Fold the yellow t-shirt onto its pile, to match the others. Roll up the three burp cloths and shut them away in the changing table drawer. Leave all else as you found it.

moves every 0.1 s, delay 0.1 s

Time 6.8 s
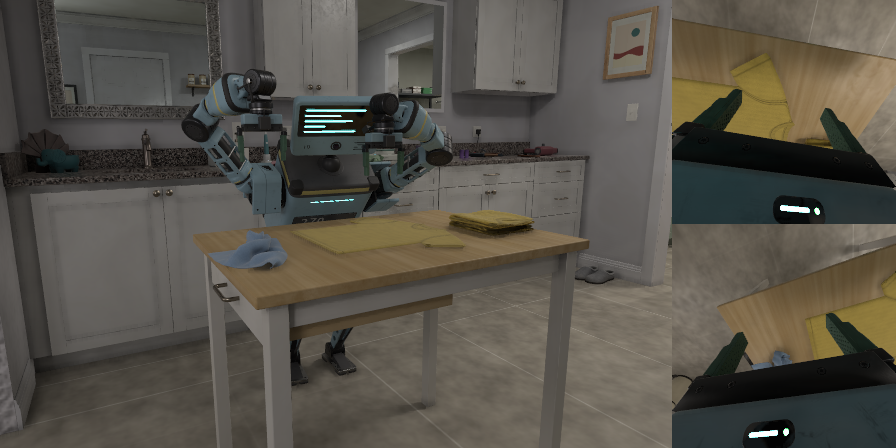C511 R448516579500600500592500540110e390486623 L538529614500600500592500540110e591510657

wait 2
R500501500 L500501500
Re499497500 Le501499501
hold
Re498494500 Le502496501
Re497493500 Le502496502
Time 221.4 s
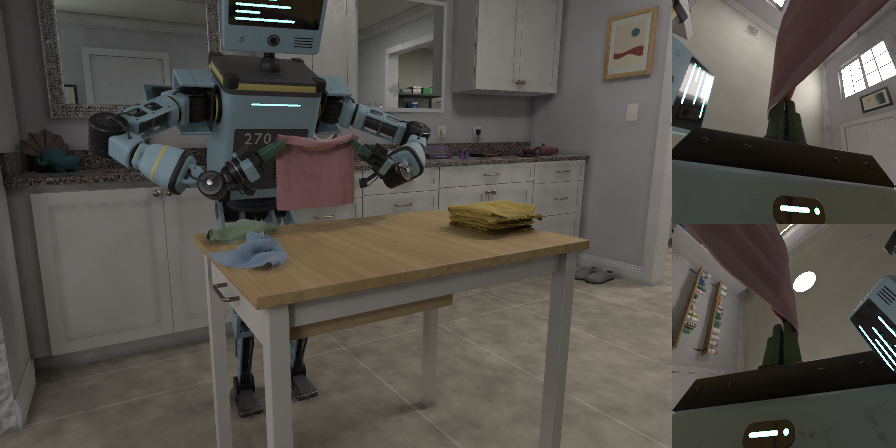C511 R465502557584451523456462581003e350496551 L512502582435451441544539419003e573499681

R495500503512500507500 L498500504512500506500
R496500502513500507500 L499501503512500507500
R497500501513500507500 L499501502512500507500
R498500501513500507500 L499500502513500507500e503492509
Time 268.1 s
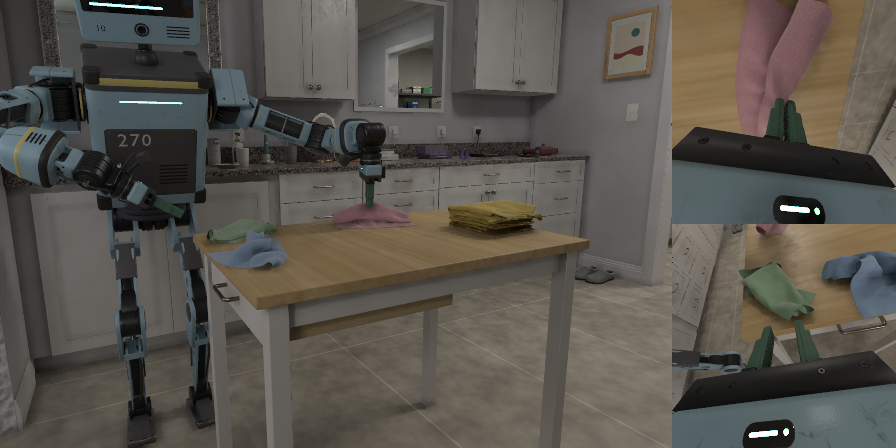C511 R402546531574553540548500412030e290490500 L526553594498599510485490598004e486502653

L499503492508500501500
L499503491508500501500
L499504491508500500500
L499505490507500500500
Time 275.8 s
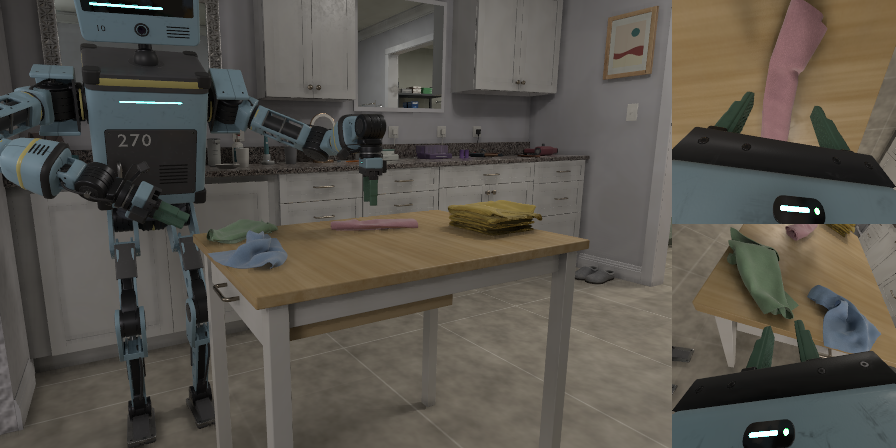C511 R408551524582549531557440444030e291496502 L525547576500600500486500599079e486504641

R505507493479492491500e501508502
R505506492478492491500e502507502
R505506491477492491500e502507503
R505506491476491491500e501508503
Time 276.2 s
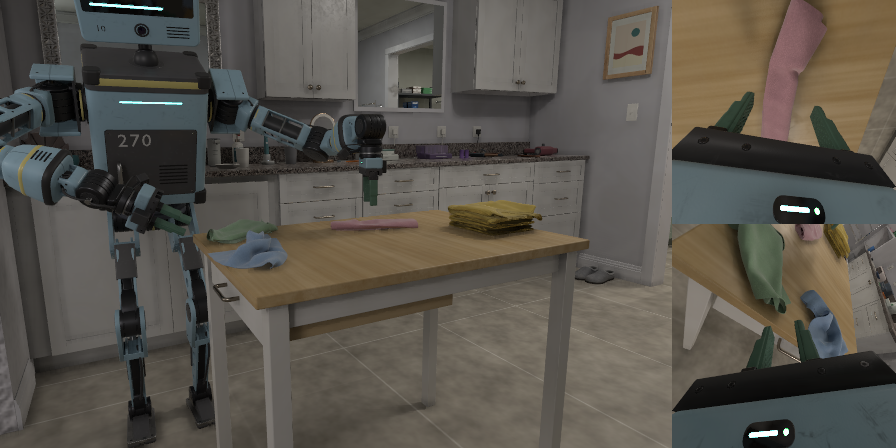C511 R410554521585546525552418475030e292500503 L525547576500600500486500599079e486504641

R504507492475491491500e501509503
R504509492474492491500e501508503
R505507491473492491500e502508503
R504508491472492492500e501509503
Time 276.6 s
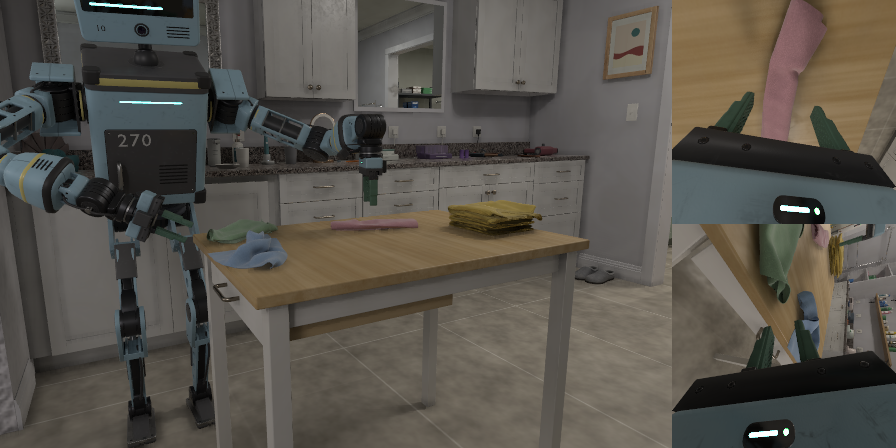C511 R412557517589542519540410516030e292504504 L525547576500600500486500599079e486504641

R503508491471492493500e501508504
R503508491471491493500e501508504
R503508491471492494500e501509504
R502509491468492493500e501510504
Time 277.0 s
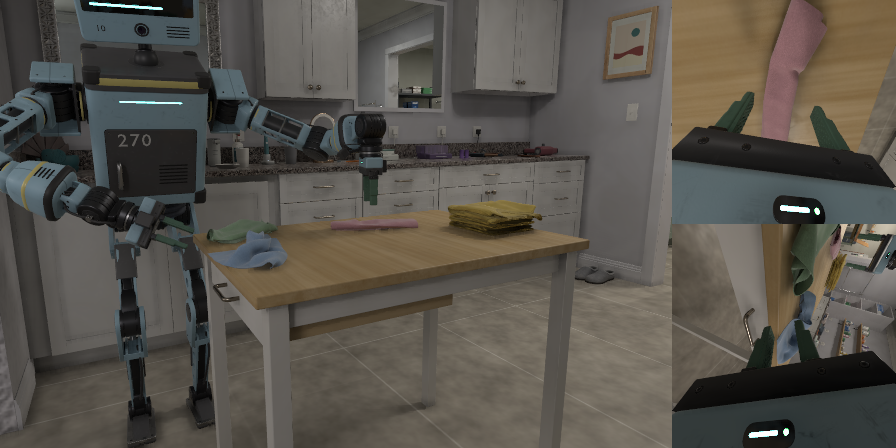C511 R413561514591540513527421556030e293508506 L525547576500600500486500599079e486505641

R502508491466491493500e501509505
R501510492468492495500e501510506
R502508491470493496500e501510506
R501510492469493496500e500511505
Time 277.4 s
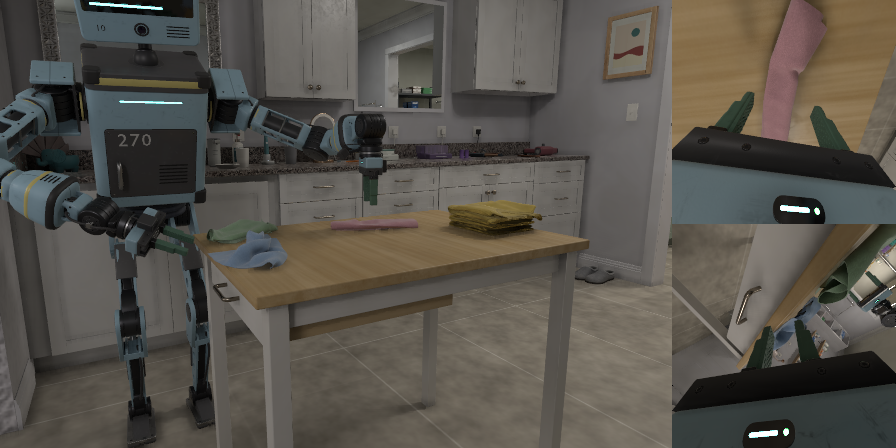C511 R414564510593535506511456589030e293512508 L525547576500600500486500599079e486504641

R500510492469493497500e500511505
R500508492469494497500e500509506
R500508493469494498500e501509506
R499510494470495499500
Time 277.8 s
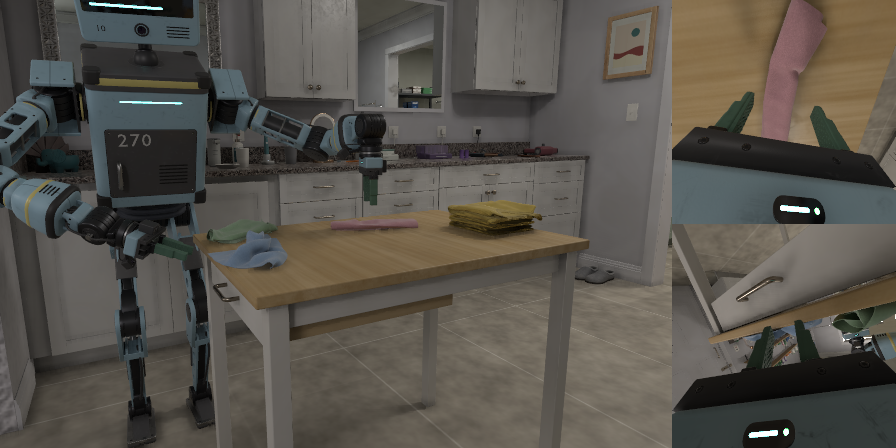C511 R414568507595532499501501600030e293516511 L525547576500600500486500599079e486504641

R499509494470495499500
R498508494470495499500
R498509495471495500500
R498509495472495500500
